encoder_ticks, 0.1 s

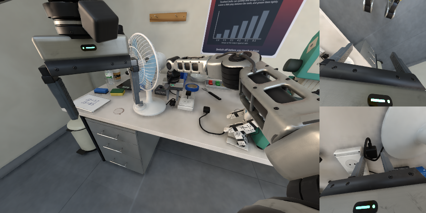R joints 103 35 -120 49 105 -75 51, 613 -370 70, 13 -11 -98, 64 77 0, 45. L joints 113 7 -73 90 -66 109 -90, 340 -28 278, 0 0 -100, 0 100 0, 110. Torso joints 231. Camera 119 -39 403, 74 -37 -56, -44 -90 0
3221,2441,685,2605,3242,1199,2630,45,3331,2132,1223,3069,1296,3288,1025,110,231

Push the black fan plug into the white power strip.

3210,2436,684,2600,3239,1204,2665,45,3331,2132,1223,3069,1296,3288,1025,110,231
